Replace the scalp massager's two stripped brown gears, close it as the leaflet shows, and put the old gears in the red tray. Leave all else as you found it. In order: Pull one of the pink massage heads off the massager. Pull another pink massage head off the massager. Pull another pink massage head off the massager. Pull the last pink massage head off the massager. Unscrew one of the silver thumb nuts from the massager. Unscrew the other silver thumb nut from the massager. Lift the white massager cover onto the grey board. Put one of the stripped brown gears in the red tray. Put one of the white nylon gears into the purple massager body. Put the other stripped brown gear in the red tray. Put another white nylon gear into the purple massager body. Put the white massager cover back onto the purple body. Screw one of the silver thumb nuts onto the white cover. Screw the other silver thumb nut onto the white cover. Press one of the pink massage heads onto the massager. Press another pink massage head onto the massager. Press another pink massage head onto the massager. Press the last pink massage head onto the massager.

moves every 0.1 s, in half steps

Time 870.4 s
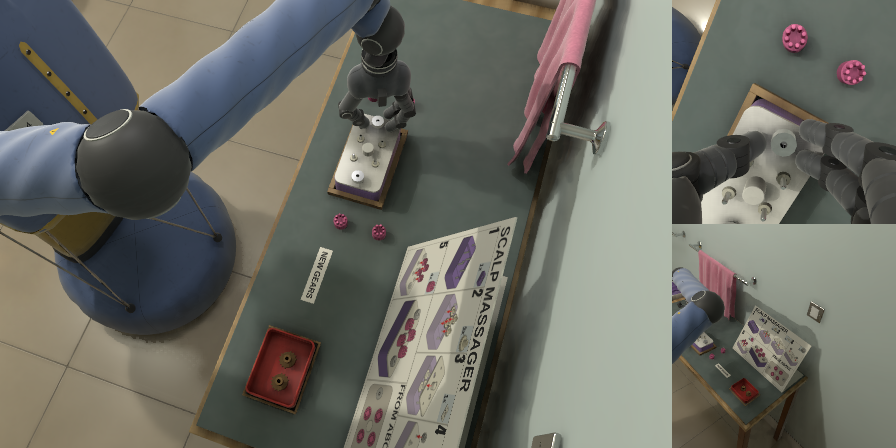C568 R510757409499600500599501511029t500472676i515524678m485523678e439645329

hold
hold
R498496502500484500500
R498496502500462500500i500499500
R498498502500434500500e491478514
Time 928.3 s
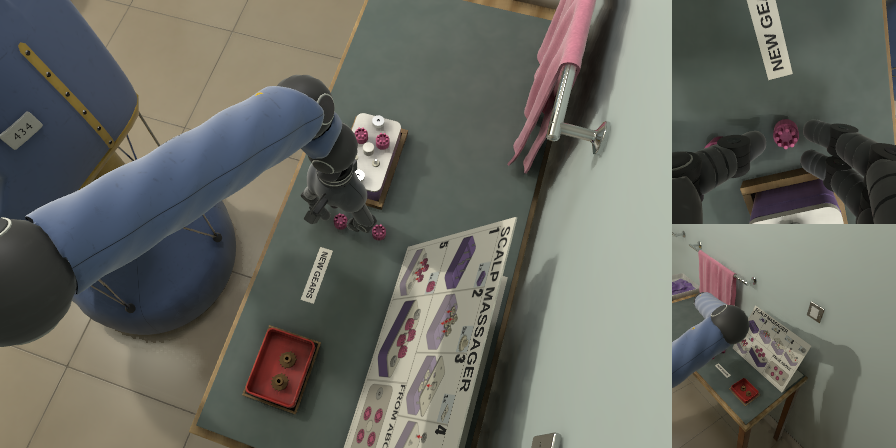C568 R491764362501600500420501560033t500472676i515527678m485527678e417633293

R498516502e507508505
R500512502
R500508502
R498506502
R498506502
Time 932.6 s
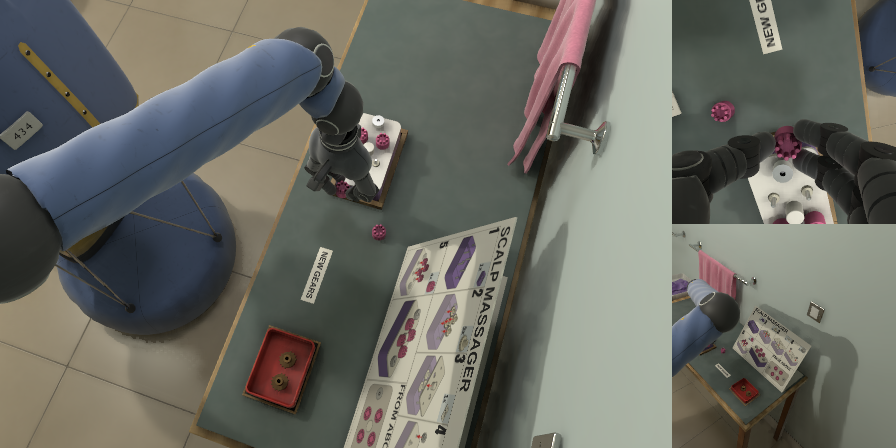C568 R494750372500600500419500559015t500481676i515518678m485519678e417625302

R513496559
R512496557500498498500
R512496557e522504542
R512496557
R512500546
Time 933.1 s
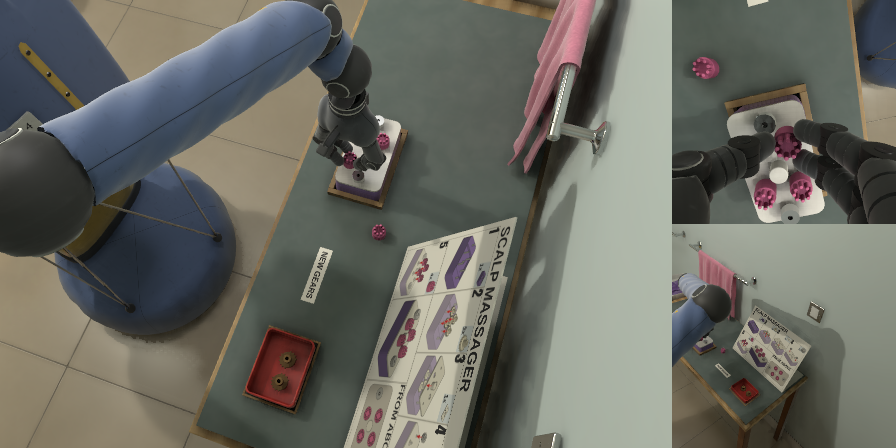C568 R497749387501600499419501558015t500481676i515518678m485519678e422626314

R508504535i500493498m500491497
R504506520
R502508508
hold
R498500502
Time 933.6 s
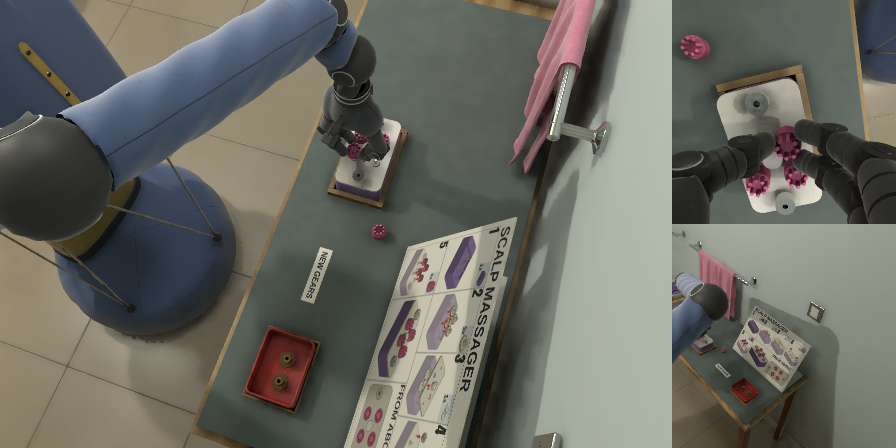C568 R499751391501600500419501558015t500481676i515518678m485519678e425627317

hold
hold
hold
R500500500
R500502500
R500502502
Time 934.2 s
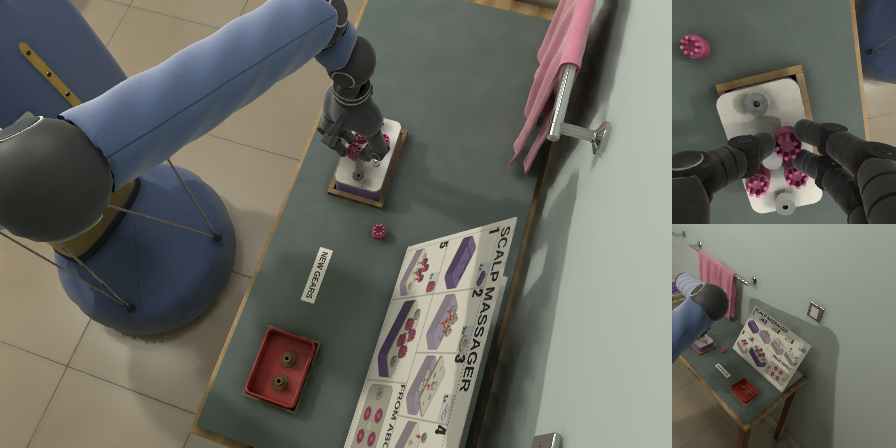C568 R499752391501600500419501558015t500481676i515518678m485519678e425628317

R498502502
R498502502
R498502502
R498502502
R498502502
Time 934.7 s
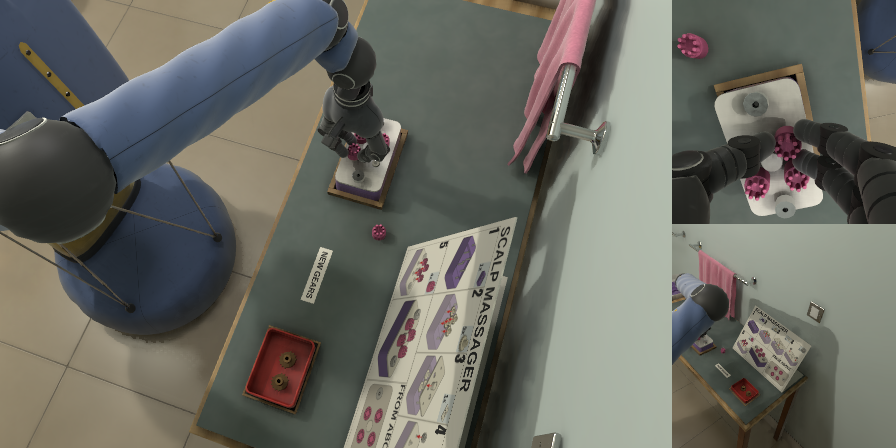C568 R499753391501600500419501558015t500481676i515518678m485519678e426628317

R500502502
R500502502
R500504500
hold
R498498502
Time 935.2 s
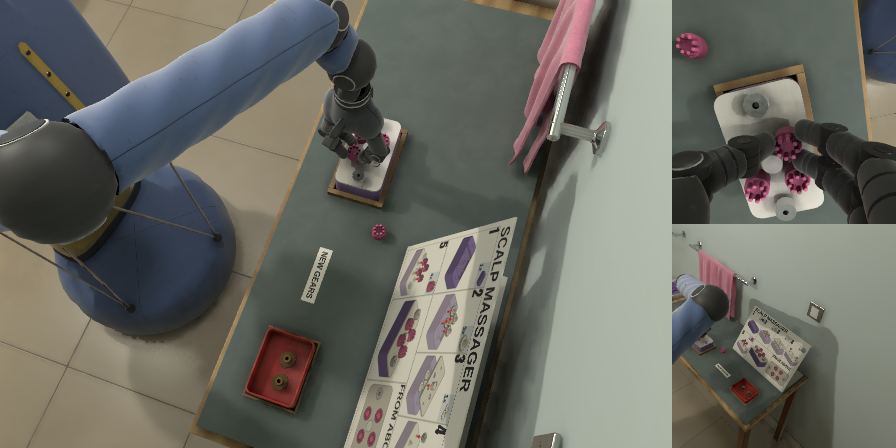C568 R499753391501600500419501558015t500481676i515518678m485519678e426629317

hold
hold
hold
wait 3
Rt500515494i500489496m500486494
Rt500521491i500484494m500481492
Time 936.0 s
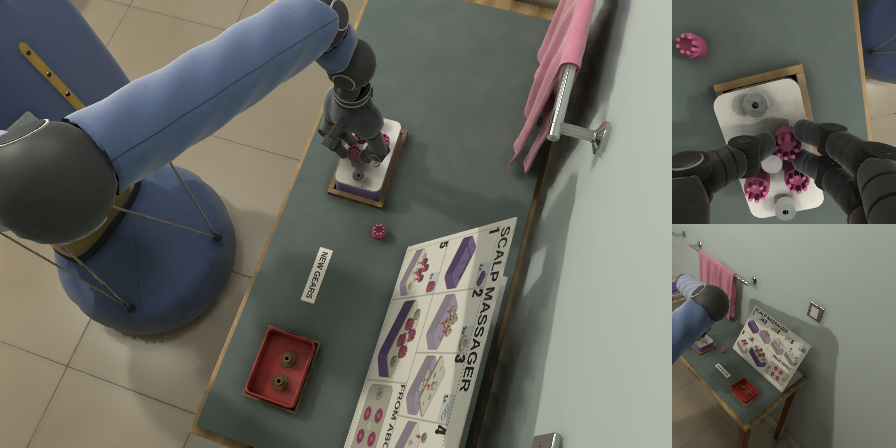C568 R499753391501600500419501558014t500481676i515517677m485518677e426629317

Rt500522490i500484494
Rt500522490
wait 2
R498500502
R498502502
hold
R498504502
hold
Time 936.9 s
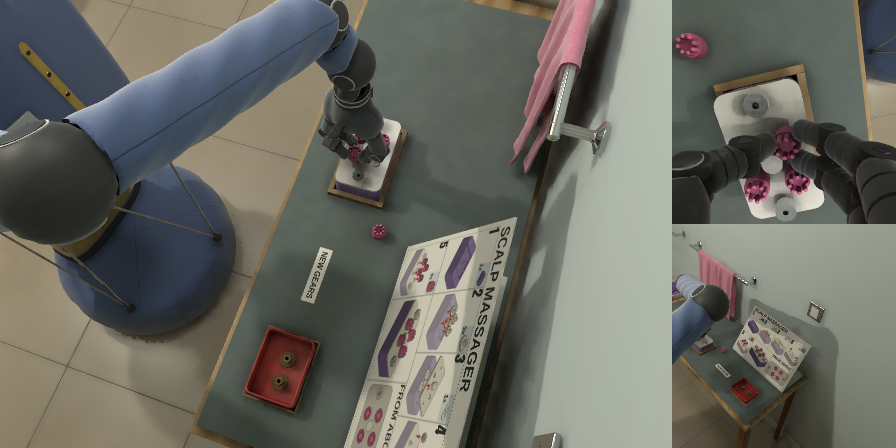C568 R499754391501600500419501558013t500482676i515516677m485517677e426629317

R498506502
hold
R498506502
R498508502
hold
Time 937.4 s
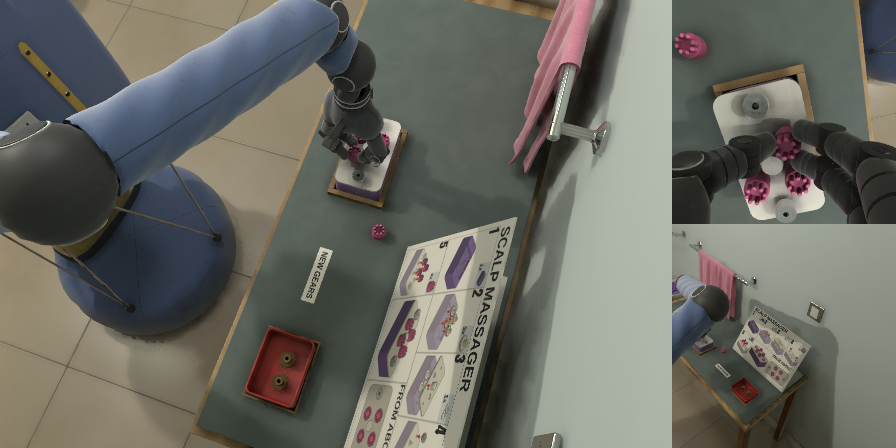C568 R499754391501600500419501558013t500482676i515516677m485518677e426629317

R498508502
R498510502
hold
R499512504
R499514504
R498514502
R498516502
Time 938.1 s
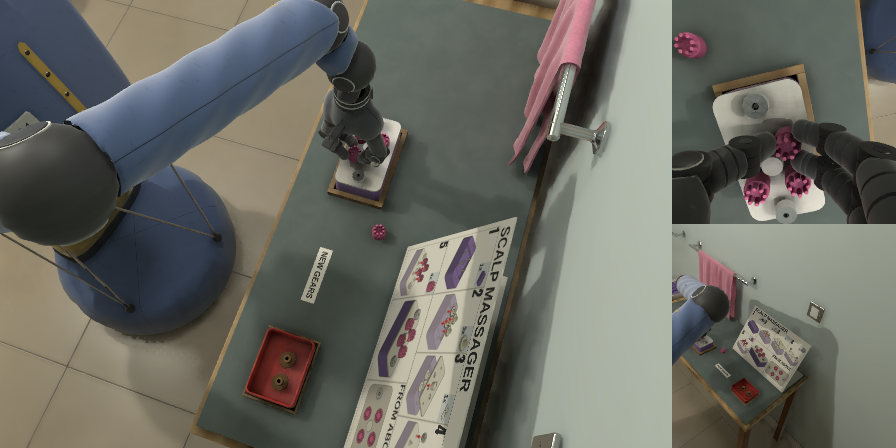C568 R499754391501600500419501558013t500482676i515516677m485518677e426630317

R498498502t500522490i500484493m500484494
hold
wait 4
Rt500512495i500491497m500491497
Rt500501500i500499500m500499500
Rt500499500i500501500m500501500
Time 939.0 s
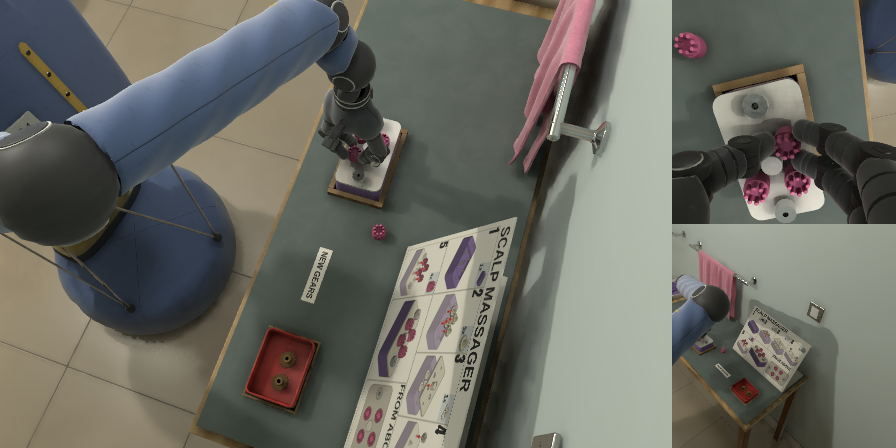C568 R499754391501600500419501558014t500481676i515517677m485518677e426629316

Rt500498500i500502500m500502500
Rt500497500i500503500m500503500
Rt500497500i500503500m500503500
Ri500503500m500503500
Ri500502499
Rm500500499
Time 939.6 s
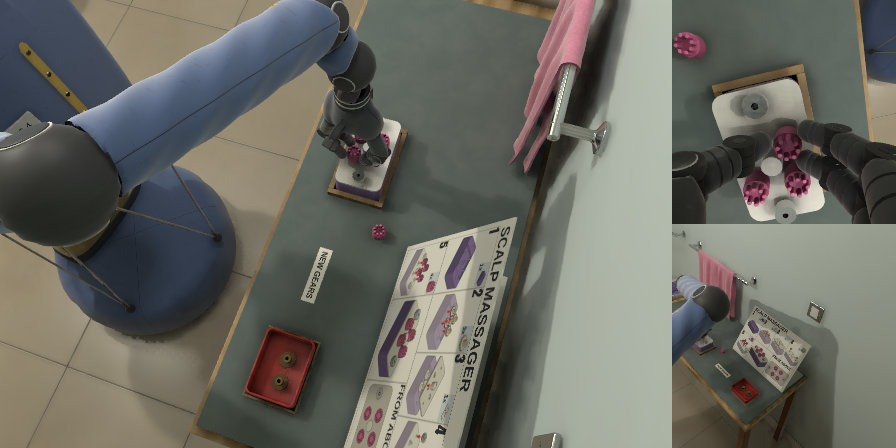C568 R499754391501600500419501558023t500477676i515522677m485523678e426630316

Ri500501500m500500499
R498500502t500498500i500502501m500501500
R499500504i500502501
R499502504m500501501
R498502502m500501501
R498502502
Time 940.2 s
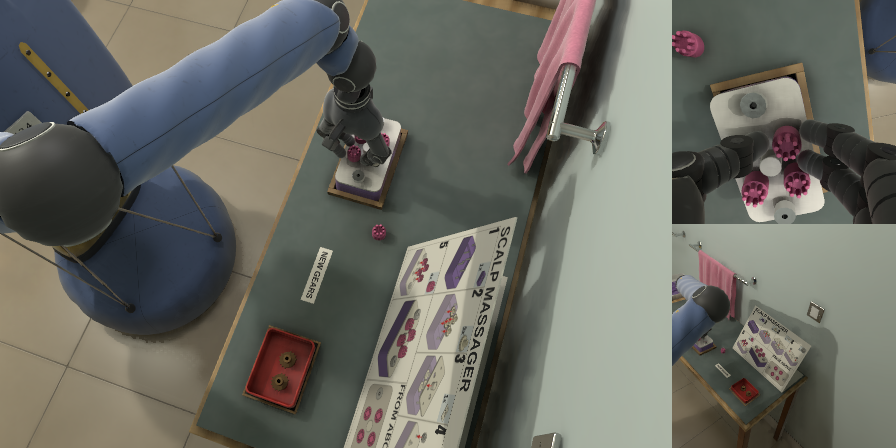C568 R499755391501600500419501558027t500475676i515523678m485524678e427630317

Ri500501500
Rt500499500
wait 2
R500498500t500504500i500496500m500495500
R500496500
Ri500496500m500495500
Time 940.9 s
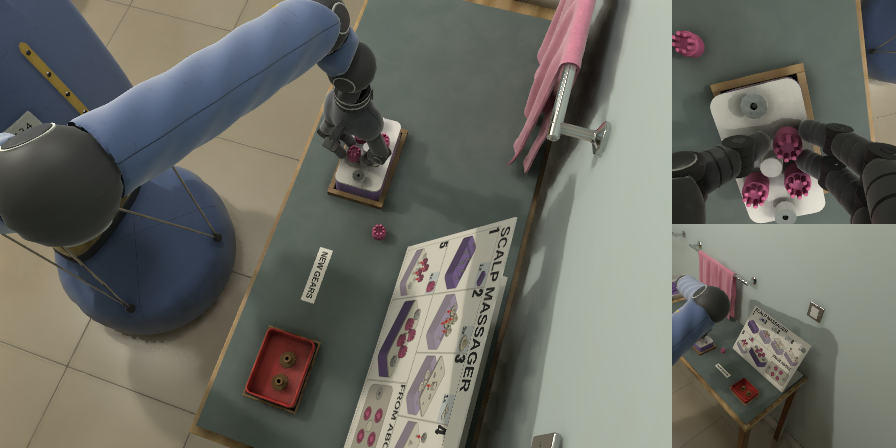C568 R499755391501600500419501558022t500477676i515522678m485521678e427630316

Rt500504500i500496500m500495500
Ri500501500m500499500
Rt500499501i500499500m500499500
Rt500507497i500493497m500492497
Rt500515493i500486495m500485494
Rt500515493
Rt500515494
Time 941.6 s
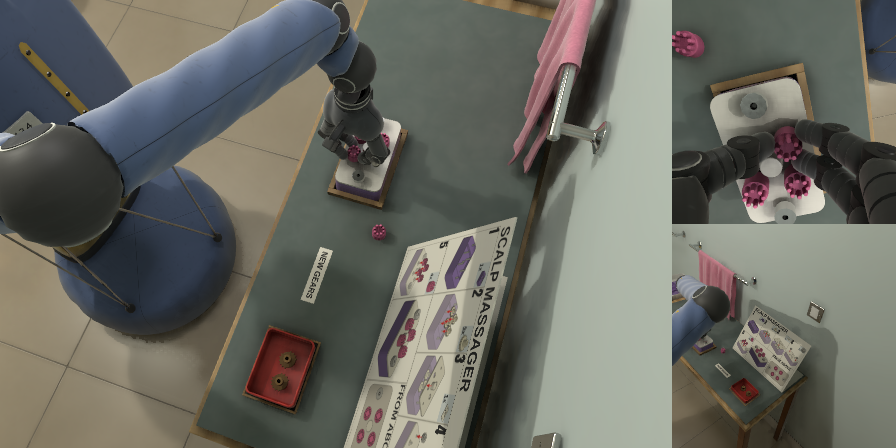C568 R499755391501600500419501558015t500481675i515519677m485518678e427630316

Ri500487496m500486495
hold
Rt500516494
Ri500486495m500485495
R500500502t500517493
R500502502m500484494
Rt500518492i500484494m500483493
R498504502t500520491i500483493m500482493
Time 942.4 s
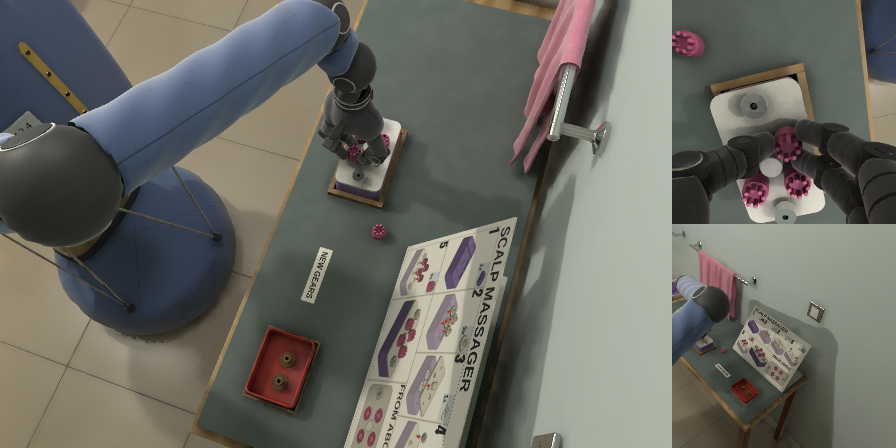C568 R499755391501600500419501558015t500481675i515519678m485518678e427630316

R498506502
hold
R500508502m500482493
hold
R498510502
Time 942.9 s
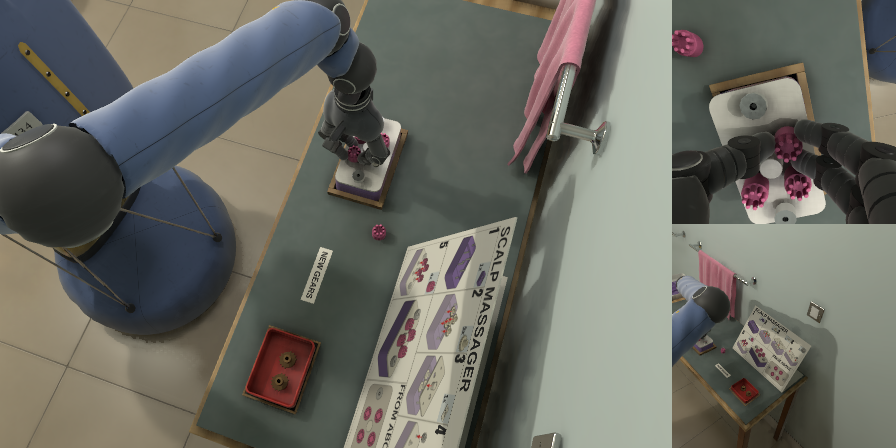C568 R499756391501600500419501558014t500481675i515518677m485518678e427631316

hold
R498508502
hold
R500508502
hold
R498510502
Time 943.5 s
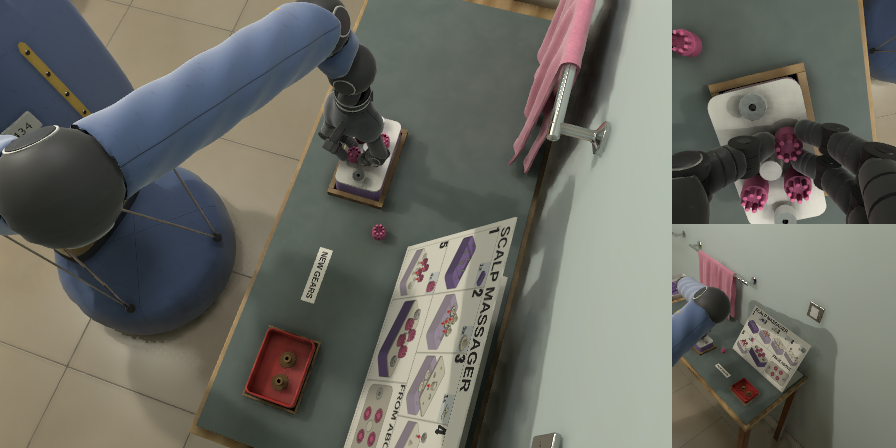C568 R499757391501600500419501558014t500481675i515518677m485518678e427631316

R498512502
hold
R498512502
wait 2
R498506502
R498502502
R498498502
R500496502
R500494502
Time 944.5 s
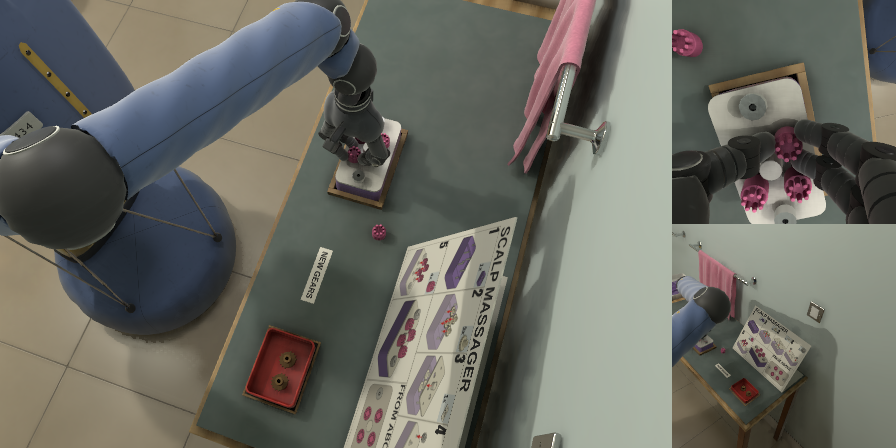C568 R499756391501600500419501558014t500481675i515519677m485518678e427631316

R498492502
hold
hold
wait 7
R498494502
hold
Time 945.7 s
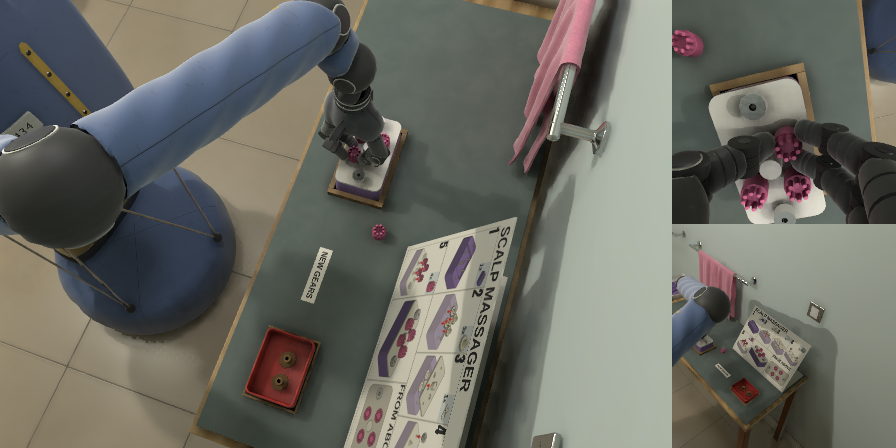C568 R499756391501600500419501558014t500481675i515518677m485518678e427631316

hold
hold
R498494500
hold
hold
R498494502
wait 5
R498496502
R498498502
R498500502
hold
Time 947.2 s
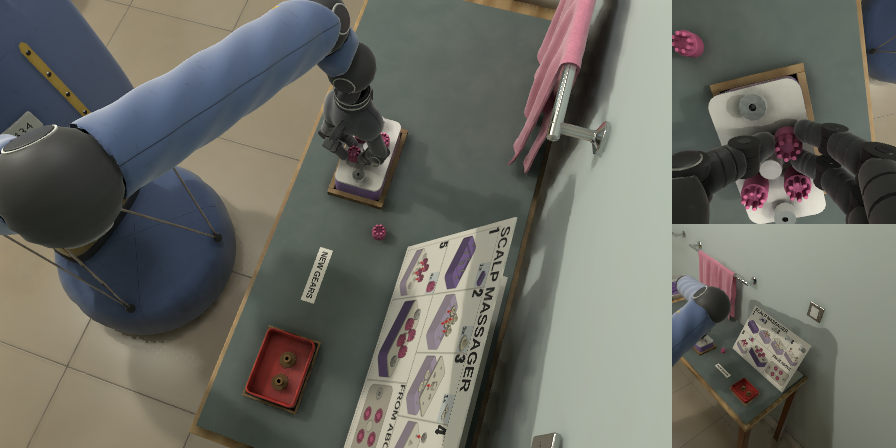C568 R499756391501600500419501558014t500481675i515518677m485518678e427631316

R500500502
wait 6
Rt500510496i500491497m500490496
Rt500499500i500499500m500499500
Rt500499500i500501500m500501500
Rt500498500i500503500m500503500
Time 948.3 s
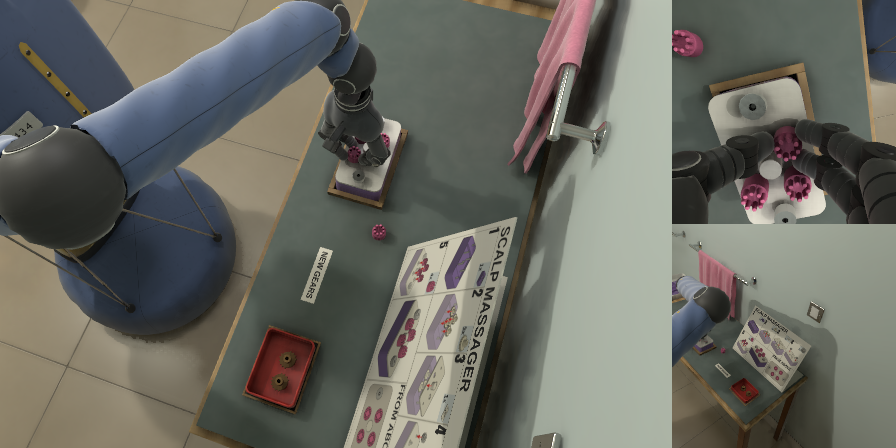C568 R499756391501600500419501558017t500480676i515519678m485519678e427631316

Rt500498500m500503500
hold
Ri500501500
Ri500501499
R498496500
R498494500
R498490502m500502500
R498486502i500500501
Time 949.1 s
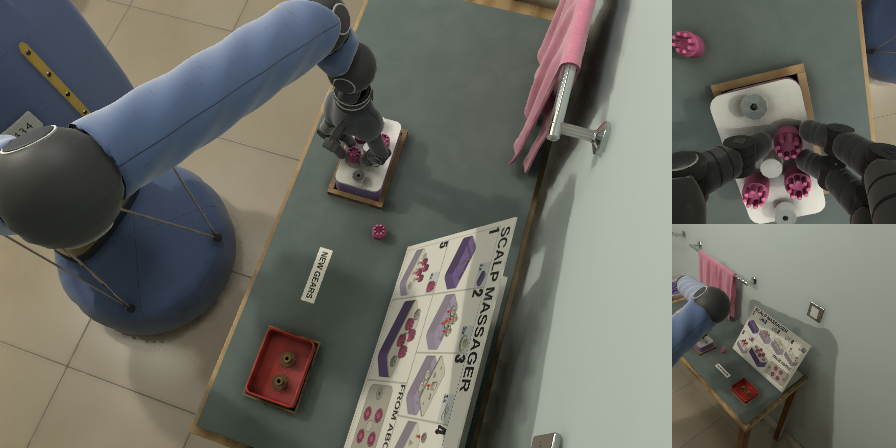C568 R499755391501600500419501558023t500477676i515523677m485522678e427630316

R498484502t500499500
R498482502t500498501i500501501
R498480502t500498501
R498478502
R499482504t500499500
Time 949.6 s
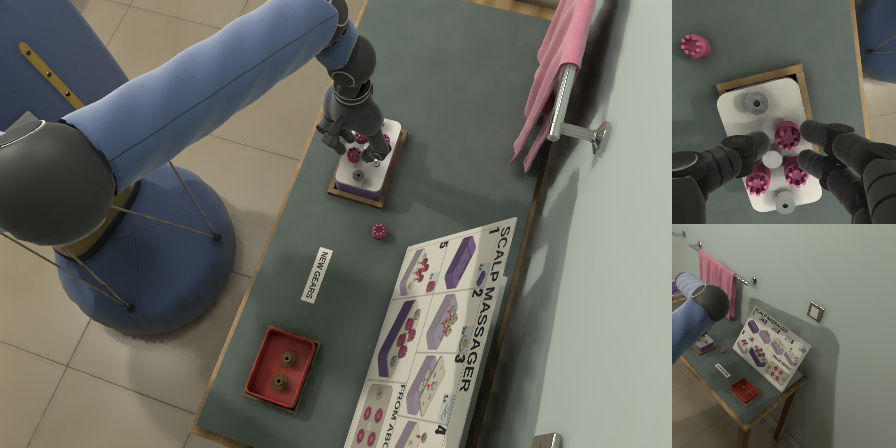C568 R499751391501600500419501558026t500476677i515524678m485524678e425628316

Rt500499500
hold
hold
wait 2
R498500500
hold
